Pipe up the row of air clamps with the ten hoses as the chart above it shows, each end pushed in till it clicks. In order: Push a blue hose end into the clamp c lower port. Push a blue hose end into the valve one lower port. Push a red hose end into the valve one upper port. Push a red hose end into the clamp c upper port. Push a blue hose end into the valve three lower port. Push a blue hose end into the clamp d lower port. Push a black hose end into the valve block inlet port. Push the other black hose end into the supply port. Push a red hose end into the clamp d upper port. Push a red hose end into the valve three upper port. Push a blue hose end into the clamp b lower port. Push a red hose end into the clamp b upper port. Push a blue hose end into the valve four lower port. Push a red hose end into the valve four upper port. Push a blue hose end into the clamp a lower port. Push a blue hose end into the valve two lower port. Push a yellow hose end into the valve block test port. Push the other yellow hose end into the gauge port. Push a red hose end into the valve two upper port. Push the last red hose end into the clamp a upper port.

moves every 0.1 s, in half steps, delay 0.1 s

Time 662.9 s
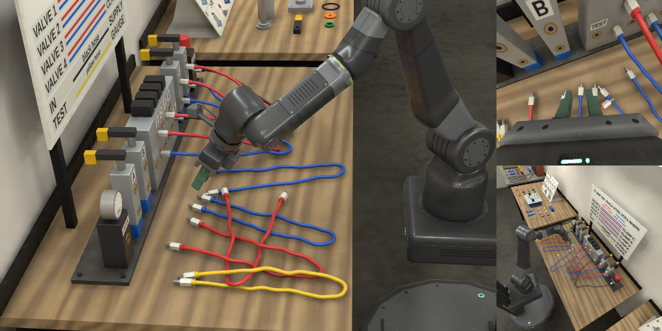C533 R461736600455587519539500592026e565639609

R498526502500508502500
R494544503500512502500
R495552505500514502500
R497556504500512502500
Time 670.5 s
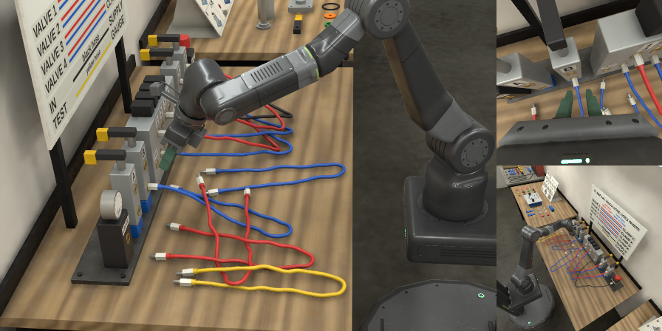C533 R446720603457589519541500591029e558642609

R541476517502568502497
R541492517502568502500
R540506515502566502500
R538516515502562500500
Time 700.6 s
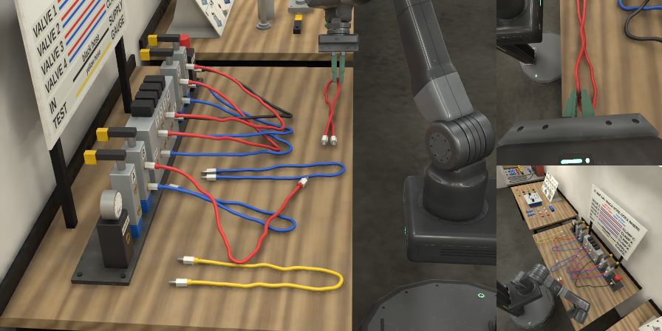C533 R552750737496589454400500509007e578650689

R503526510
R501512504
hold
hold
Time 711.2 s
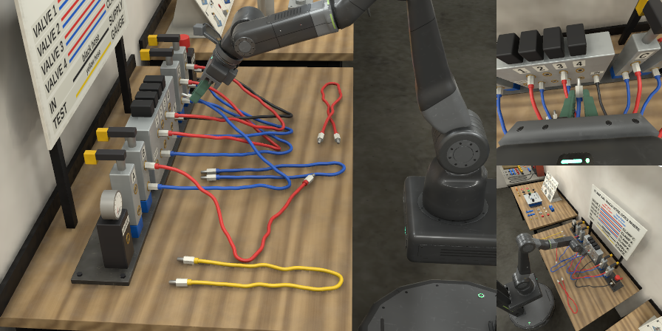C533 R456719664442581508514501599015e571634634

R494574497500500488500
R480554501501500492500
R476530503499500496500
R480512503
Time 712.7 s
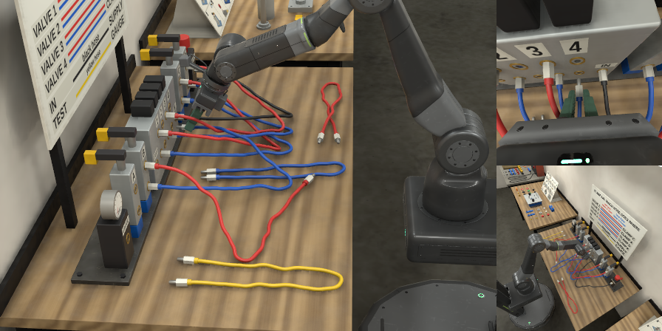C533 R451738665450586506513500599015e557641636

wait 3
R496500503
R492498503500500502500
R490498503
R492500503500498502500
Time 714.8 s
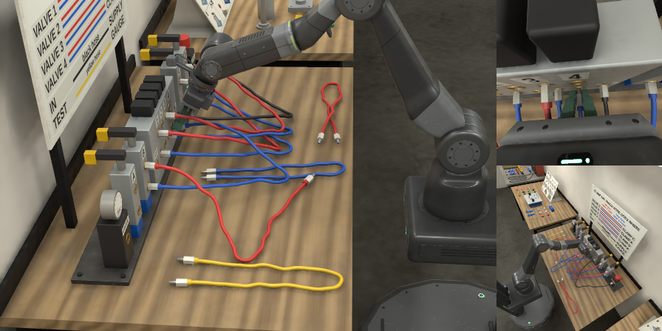C533 R444738667450587506512500599013e551645637

hold
hold
hold
hold
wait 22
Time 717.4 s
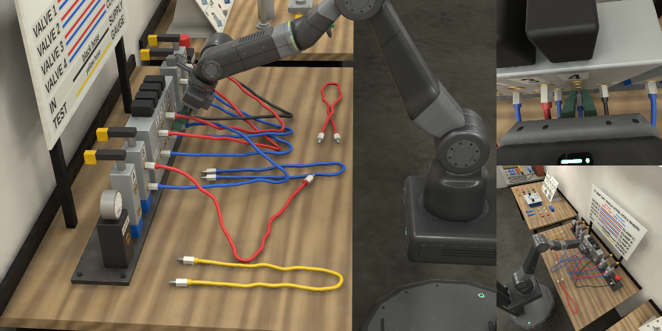C533 R444738667450587506512500599013e551645637

R498500498
R512500496501500504500
R533498493500500500500
R551490491499500496500
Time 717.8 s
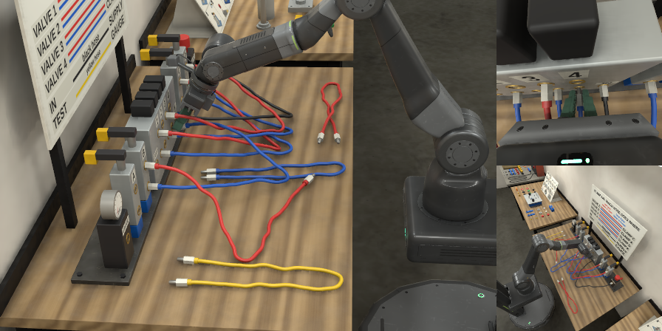C533 R445738666449586506512500599013e553643637

R551468489499502496500
R541446490500504498500
R529424494500504498500
R523408491500506498500
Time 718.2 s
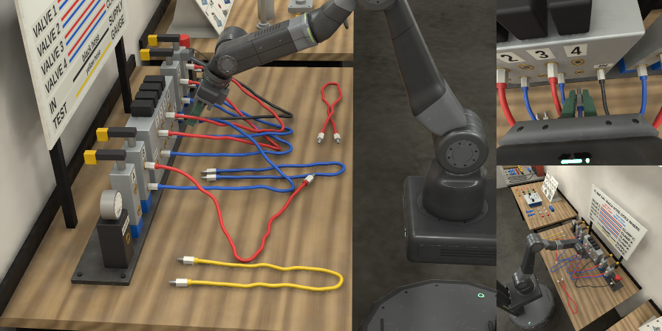C533 R454730664451587507514500599013e564637635

R516410466500508498500
R509428434500510500500
R500464411500510500500
R495492400500510500500
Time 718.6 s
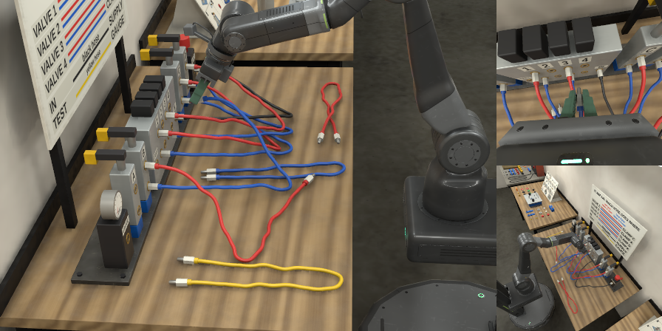C533 R457714657452587509519500598013e571634632

R492502396500510500500
R494498394500510500500
R494504396500510500500
R493518402500510500500
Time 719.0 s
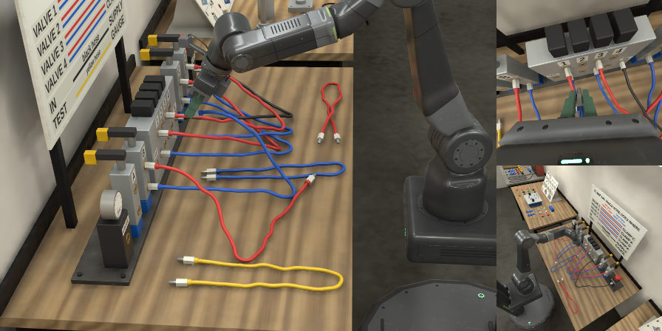C533 R455713633453587514528499596013e571634622

R492542424498508500500
R491562451498506500500
R493578477
R493588493500502500500
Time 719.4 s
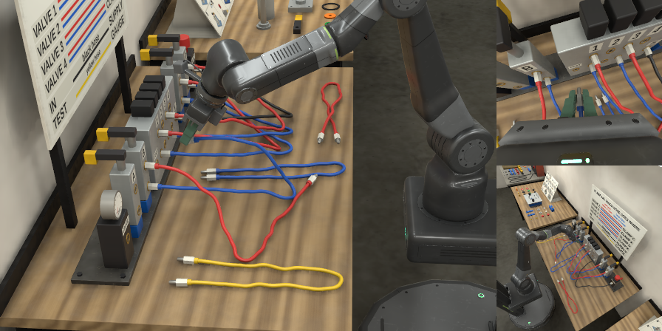C533 R453724618454587517534500594013e564638616

R494588501
R494582503498502502500
R498570502498502502500
R500560500500502500500
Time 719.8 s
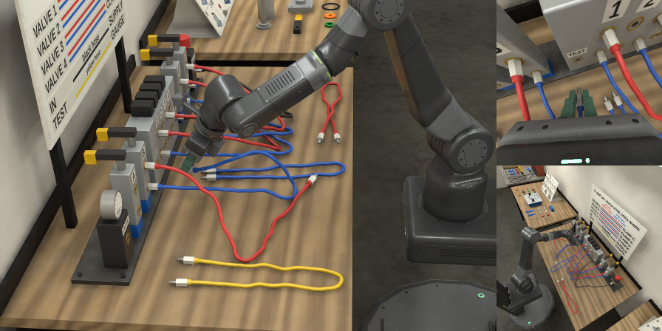C533 R451742618454587517535500594013e555643614

R500544500
R500534502
R503524504
R502518502
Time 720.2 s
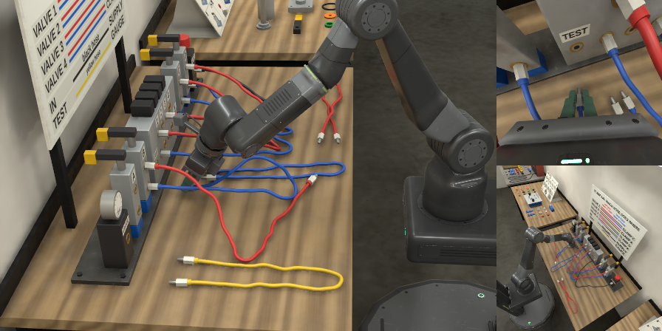C533 R451752618454587518536500593013e551646613

R502510502
R502506502500500500515
hold
hold
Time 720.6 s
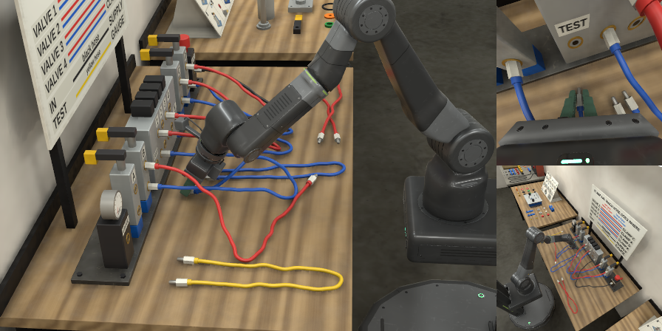C533 R451753618454587518536500593013e550646613

hold
hold
hold
hold
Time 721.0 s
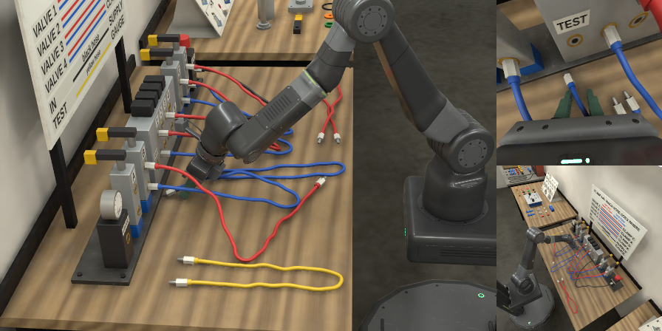C533 R451754618454587518536500593028e550647613

hold
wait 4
R502500500500500500494
hold
hold
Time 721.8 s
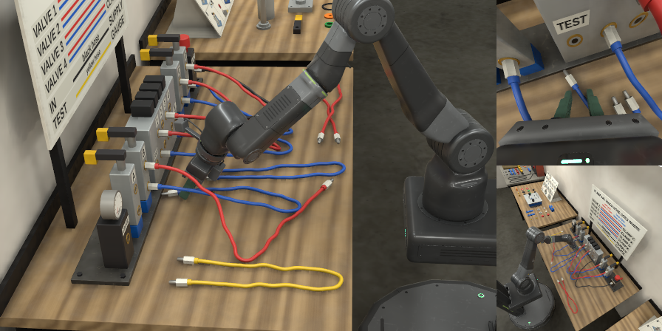C533 R451754618454587518536500593028e550647613

R502500500500500500504
hold
hold
R502492502
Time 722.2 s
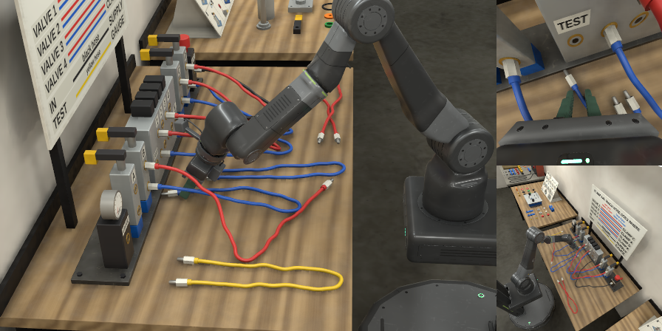C533 R451754618454587518536500593022e550647613

R504478501
R500458500500496502504
R496440499500490500500
R486438500500476500500
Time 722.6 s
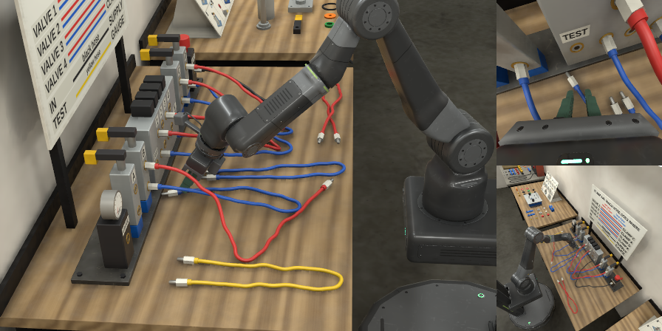C533 R451748617454587517534500594022e552645614

R476450499500454500500
R470464500500444500500
R474474500498448500500
R482480498500458500500
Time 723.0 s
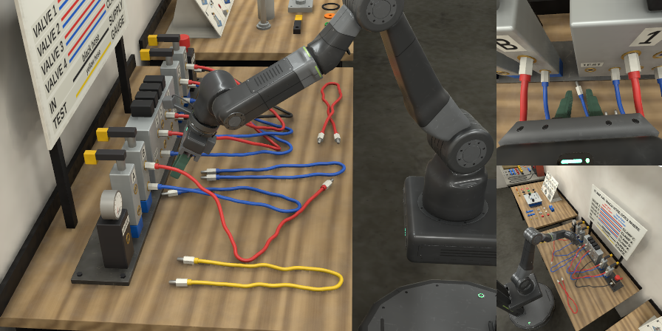C533 R445738617451587499498500600026e555643618

R490486499500472500500
R496492501500484500500
R500496502500492500500
hold
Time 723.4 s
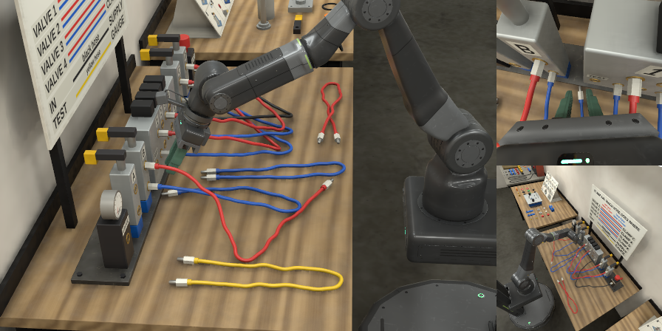C533 R443736617452587492483500599026e554643620

hold
hold
R502510500
R502524500500500502500
R504540501
